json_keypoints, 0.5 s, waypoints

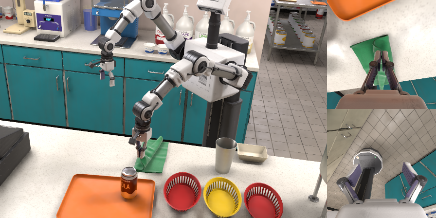R 548 -281 1050, 0 0 -100, 0 -100 0, 96. L 692 277 957, 1 -1 -100, 48 -88 1, 3. Camera 1460 1384 1904, -55 -69 -47, -80 60 6
{"right": {"points": [548.6, -281.0, 1170.3, 548.5, -222.9, 1050.3, 548.1, -338.9, 1050.2]}, "left": {"points": [690.9, 278.0, 1077.1, 697.0, 267.1, 957.2, 686.1, 287.0, 957.0]}}

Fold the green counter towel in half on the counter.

{"right": {"points": [548.6, -280.4, 1170.3, 548.7, -222.4, 1050.3, 548.3, -338.4, 1050.3]}, "left": {"points": [662.1, 331.6, 1048.4, 670.0, 323.4, 928.5, 654.3, 339.0, 928.4]}}
